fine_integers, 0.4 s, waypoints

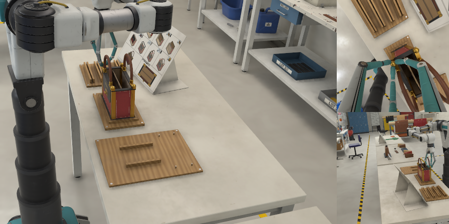R 338 227 171, 1 0 -100, 41 -91 0, 12, tips 0 -12 199, 12 6 199, -10 6 198. Base. Camera -138 -1256 909, 41 75 -53, 90 -43 8
33824,22678,17113,-30713,-6576,-99,1233,0,-1232,19903,1214,647,19867,-1000,592,19849,0,0,0

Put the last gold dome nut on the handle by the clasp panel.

33870,22777,16831,-30715,-6582,-100,0,100,-216,19592,-25,-196,19304,2,-21,19449,-4,-5,-1
